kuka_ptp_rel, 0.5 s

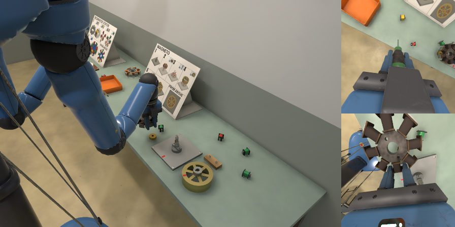R joints -17 11 94 0 -105 131, 480 -93 111, 0 0 -100, 92 -40 0, 26. L joints 6 -10 136 3 -95 -5, 448 239 243, 53 0 -85, 0 -100 0, 30. Torso joints 795. Base. Camera -193 -706 836, 65 48 -59, 60 -80 1

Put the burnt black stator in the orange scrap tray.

R: GRIP(0.0)
L: PTP_REL {A1 -0.05, A2 0.01, A3 0.00, A4 -0.04, A5 -0.01, A6 0.03}
L: GRIP(0.4)
SET_base({forward 63.4, left 111.2, turn_left 6.22})
